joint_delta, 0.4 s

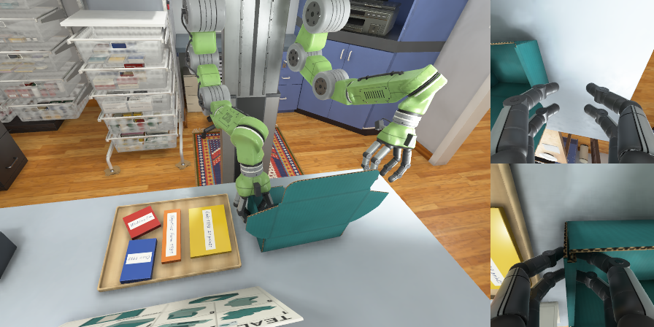R joints -12 -20 64 62 38 -111 -46, 525 -95 911, 25 8 -97, -9 99 6, 8, tips 19 -16 144, 18 8 141, -18 7 140, -18 -16 144. L joints 18 -22 85 56 68 -137 -51, 513 267 1030, 25 -20 -95, 4 98 -20, 39, tips 18 27 147, 18 -27 146, -18 -28 146, -18 27 147. Torso joints 767. Base. Camera 955 -227 1500, -74 16 -65, 17 98 5

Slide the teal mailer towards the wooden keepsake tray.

R501501500499501500500508t500496500i500504500m500504500r500496500 L500500500500500500500501t500500500i500499500m500500500r500501500 B500500500
